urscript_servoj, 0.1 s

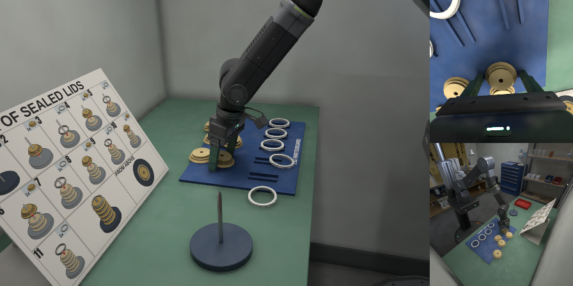R joints -11 62 81 -8 27 29, 649 31 783, 19 -3 -98, 19 98 1, 84. Torso joints 490. Base. Camera 386 800 1226, 31 -84 -44, -94 -33 -4
servoj([-0.1868, 1.0870, 1.4064, -0.1441, 0.4671, 0.5002])
rq_move(60)
set_torso([0.490])
set_base([0.000, 0.000, 0.0000])

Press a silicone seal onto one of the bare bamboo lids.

servoj([-0.1878, 1.0870, 1.4072, -0.1503, 0.4653, 0.5060])
rq_move(69)
set_base([0.000, 0.000, 0.0001])
